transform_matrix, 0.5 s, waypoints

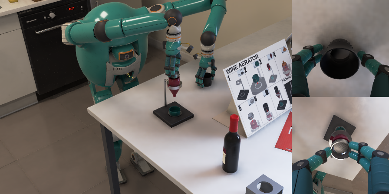R 579 57 233, 1 -1 -100, 64 -77 1, 34, tips 0 -26 145, 12 25 146, -12 25 146. L 410 336 20, 0 0 -100, -30 96 0, 72, tips 0 45 146, 12 -44 147, -12 -44 147. Base. Camera 1763 -589 979, -77 33 -54, 43 90 -6
right matrix: 0.771 0.637 0.012 0.579 0.637 -0.771 -0.005 0.057 0.006 0.012 -1.000 0.233; gripper: 0.034; thumb: 0.000 -0.026 0.145; index: 0.012 0.025 0.146; middle: -0.012 0.025 0.146
left matrix: -0.955 -0.296 0.000 0.410 -0.296 0.955 -0.001 0.336 0.001 -0.001 -1.000 0.020; gripper: 0.072; thumb: 0.000 0.045 0.146; index: 0.012 -0.044 0.147; middle: -0.012 -0.044 0.147
base: 0.000 0.000 0.000

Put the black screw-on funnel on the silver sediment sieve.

right matrix: 0.771 0.636 0.020 0.579 0.637 -0.771 -0.005 0.057 0.012 0.016 -1.000 0.227; gripper: 0.019; thumb: 0.000 -0.015 0.143; index: 0.012 0.016 0.144; middle: -0.012 0.017 0.144
left matrix: -0.955 -0.295 0.004 0.409 -0.295 0.955 -0.002 0.336 -0.004 -0.003 -1.000 0.020; gripper: 0.059; thumb: 0.000 0.038 0.146; index: 0.012 -0.038 0.147; middle: -0.012 -0.037 0.147
